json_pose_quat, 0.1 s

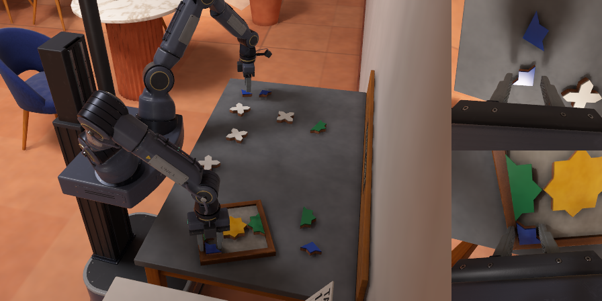R 444 -331 32, 0 0 -100, 90 44 0, 41. L 306 545 47, 0 0 -100, 37 -93 0, 48. Base. Camera 783 -1139 1044, -26 75 -61, 95 31 -3
{"right": {"position": [0.444, -0.331, 0.032], "rotation": [0.000, -0.529, -0.849, -0.001], "gripper": 0.041}, "left": {"position": [0.306, 0.545, 0.047], "rotation": [0.001, -0.982, -0.187, 0.002], "gripper": 0.048}, "base": [0.000, 0.000, 0.000]}

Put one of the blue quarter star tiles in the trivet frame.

{"right": {"position": [0.444, -0.331, 0.033], "rotation": [0.000, -0.529, -0.849, -0.002]}}
